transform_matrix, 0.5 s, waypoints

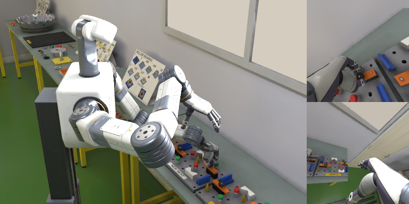R 460 -150 454, 0 0 -100, 100 0 0, 96, tips 15 -12 123, 21 106 124, 4 106 125, -13 107 122, -28 104 102. L 567 165 62, 1 2 -100, -81 -58 -2, 18, tips 21 -30 124, 25 -62 125, 6 -62 125, -9 -40 60, -21 -40 55. Base. Camera 295 -1302 1126, 0 90 -44, 100 0 -1
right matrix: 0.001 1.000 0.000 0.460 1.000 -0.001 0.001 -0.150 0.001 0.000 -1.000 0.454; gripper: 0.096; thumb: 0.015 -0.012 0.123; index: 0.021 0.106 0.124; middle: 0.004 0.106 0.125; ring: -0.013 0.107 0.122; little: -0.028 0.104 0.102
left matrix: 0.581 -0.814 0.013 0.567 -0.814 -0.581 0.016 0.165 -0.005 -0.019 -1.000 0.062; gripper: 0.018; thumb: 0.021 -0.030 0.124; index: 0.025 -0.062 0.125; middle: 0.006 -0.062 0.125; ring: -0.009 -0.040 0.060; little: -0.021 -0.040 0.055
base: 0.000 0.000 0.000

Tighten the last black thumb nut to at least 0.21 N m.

right matrix: 0.001 1.000 0.000 0.460 1.000 -0.001 0.000 -0.150 0.000 0.000 -1.000 0.454
left matrix: 0.483 -0.875 0.014 0.567 -0.876 -0.483 0.008 0.164 0.000 -0.016 -1.000 0.062; gripper: 0.003; thumb: 0.015 -0.061 0.111; index: 0.021 -0.045 0.119; middle: 0.006 -0.049 0.119; ring: -0.010 -0.041 0.057; little: -0.021 -0.041 0.051
